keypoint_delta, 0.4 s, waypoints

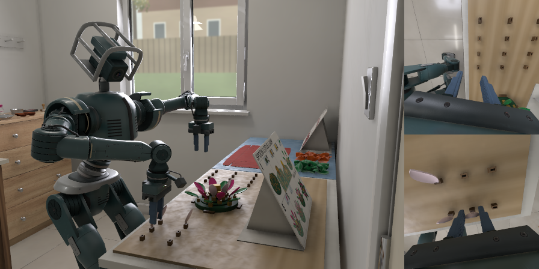R -143 438 1030, -7 100 2, -31 -1 -95, 31. L -5 339 1575, 0 100 0, 84 0 -54, 41. Base. Camera 496, 0 17 99, 100 0 0

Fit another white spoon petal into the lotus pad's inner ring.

R501487499499499496502499505 L500500500 B500500500
